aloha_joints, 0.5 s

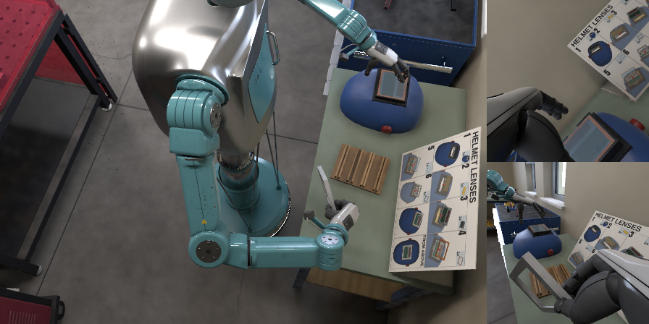R joints 12 48 -21 91 96 -67 -23, 367 -246 1083, -37 46 -81, 78 62 0, 0, tips 16 39 123, 21 52 125, 5 51 124. L joints 9 41 -31 105 13 -44 34, 468 249 1047, 24 -5 -97, -95 17 -24, 96, tips 15 12 123, 21 -104 125, 4 -106 125. Torso joints 566. Base. Camera 275 -651 2244, -15 38 -91, 97 24 -6
[0.151, 0.720, -0.540, 1.839, 0.232, -0.761, 0.600, 1.00, 0.015, 0.012, 0.123, 0.021, -0.104, 0.125, 0.004, -0.106, 0.125, 0.212, 0.840, -0.361, 1.589, 1.680, -1.167, -0.408, 0.00, 0.016, 0.039, 0.123, 0.021, 0.052, 0.125, 0.005, 0.051, 0.124, 0.566, 0.000, 0.000, 0.000]

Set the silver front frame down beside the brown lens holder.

[0.195, 0.706, -0.554, 1.855, 0.251, -0.832, 0.589, 1.00, 0.015, 0.011, 0.123, 0.021, -0.106, 0.124, 0.004, -0.106, 0.125, 0.212, 0.839, -0.361, 1.588, 1.680, -1.167, -0.408, 0.00, 0.022, 0.076, 0.101, 0.018, 0.029, 0.112, 0.005, 0.042, 0.119, 0.566, 0.000, 0.000, 0.000]
